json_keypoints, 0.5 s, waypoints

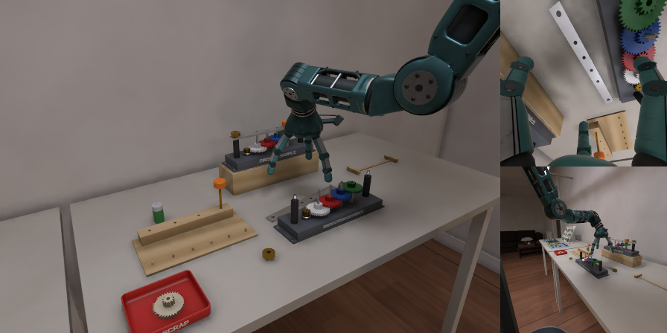R 508 79 904, 0 0 -100, -68 73 0, 148, tips 0 -85 153, 73 42 153, -73 42 153. Base. Camera -151 546 1257, 83 -39 -40, -44 -90 -3
{"arm": {"points": [507.9, 78.9, 1024.1, 565.2, 17.8, 904.0, 450.9, 140.5, 904.1], "thumb": [0.0, -84.8, 152.6], "index": [73.4, 42.4, 152.8], "middle": [-73.4, 42.4, 152.7]}, "base": [0.0, 0.0, 0.000]}

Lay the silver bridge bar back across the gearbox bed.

{"arm": {"points": [511.7, 81.8, 1017.5, 558.1, 32.4, 897.5, 465.6, 131.7, 897.6], "thumb": [0.0, -67.2, 152.7], "index": [55.2, 32.0, 153.0], "middle": [-55.1, 32.0, 152.9]}}
